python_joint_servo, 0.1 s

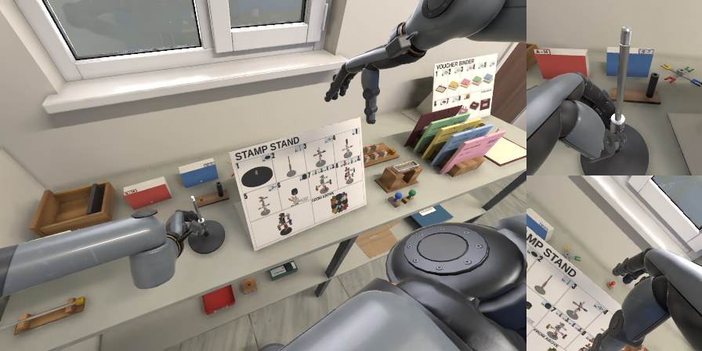R joints 47 147 -58 115 -39 44 162, 420 -436 378, 0 0 -100, 100 0 0, 96, tips 17 -13 122, 29 106 124, 6 107 125, -18 107 121. L joints 73 47 -91 114 -161 52 -42, 499 -53 73, 13 -61 -78, -98 -21 -1, 10, tips 16 -34 123, 25 -60 124, 6 -60 124, -14 -43 56. Torso joints 615. Base. Camera 119 -40 621, 61 -35 -72, -49 -87 0
right.servo_j([0.818, 2.560, -1.008, 2.013, -0.687, 0.765, 2.820])
right.gripper.move(0.096)
right.move_thumb(0.017, -0.013, 0.122)
right.move_index(0.029, 0.106, 0.124)
right.move_middle(0.006, 0.107, 0.125)
right.move_ring(-0.018, 0.107, 0.121)
left.servo_j([1.282, 0.827, -1.590, 1.991, -2.813, 0.907, -0.728])
left.gripper.move(0.010)
left.move_thumb(0.016, -0.034, 0.123)
left.move_index(0.025, -0.060, 0.124)
left.move_middle(0.006, -0.060, 0.124)
left.move_ring(-0.014, -0.043, 0.056)
torso.move(0.615)
base.move(0.000, 0.000, 0.000)

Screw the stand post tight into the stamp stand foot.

right.servo_j([0.815, 2.557, -1.004, 2.010, -0.687, 0.766, 2.822])
left.servo_j([1.285, 0.829, -1.602, 1.979, -2.806, 0.871, -0.746])
left.gripper.move(0.000)
left.move_thumb(0.021, -0.066, 0.108)
left.move_index(0.024, -0.044, 0.117)
left.move_middle(0.006, -0.043, 0.116)
left.move_ring(-0.013, -0.043, 0.056)
